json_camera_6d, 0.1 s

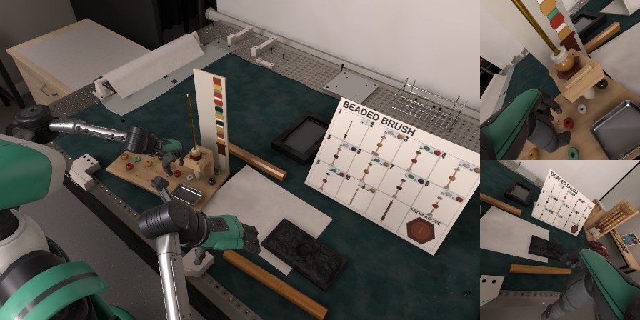R -33 189 754, 1 70 72, 90 -32 30, 96, tips 15 -12 123, 21 106 124, 4 106 125, -13 107 122, -28 104 102. L -209 25 1161, 1 70 72, -55 60 -58, 22, tips 15 -21 124, 15 -73 125, 6 -44 74, -10 -40 66, -21 -39 60. Base. Camera 1706, -1 -70 -72
{"right": {"position": [-0.033, 0.189, 0.754], "rotation": [-0.437, -0.643, 0.629, 0.899, -0.320, 0.298], "gripper": 0.096, "thumb": [0.015, -0.012, 0.123], "index": [0.021, 0.106, 0.124], "middle": [0.004, 0.106, 0.125], "ring": [-0.013, 0.107, 0.122], "little": [-0.028, 0.104, 0.102]}, "left": {"position": [-0.209, 0.025, 1.161], "rotation": [0.832, 0.394, -0.390, -0.554, 0.601, -0.576], "gripper": 0.022, "thumb": [0.015, -0.021, 0.124], "index": [0.015, -0.073, 0.125], "middle": [0.006, -0.044, 0.074], "ring": [-0.010, -0.040, 0.066], "little": [-0.021, -0.039, 0.060]}, "base": [0.000, 0.000, 0.000]}

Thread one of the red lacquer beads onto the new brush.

{"right": {"position": [-0.033, 0.189, 0.754], "rotation": [-0.437, -0.643, 0.629, 0.899, -0.320, 0.298], "gripper": 0.096, "thumb": [0.015, -0.012, 0.123], "index": [0.021, 0.106, 0.124], "middle": [0.004, 0.106, 0.125], "ring": [-0.013, 0.107, 0.122], "little": [-0.028, 0.104, 0.102]}, "left": {"position": [-0.208, 0.030, 1.167], "rotation": [0.832, 0.394, -0.390, -0.555, 0.601, -0.576], "gripper": 0.022, "thumb": [0.015, -0.021, 0.124], "index": [0.015, -0.073, 0.125], "middle": [0.006, -0.043, 0.074], "ring": [-0.010, -0.040, 0.066], "little": [-0.021, -0.039, 0.060]}, "base": [0.000, 0.000, 0.000]}
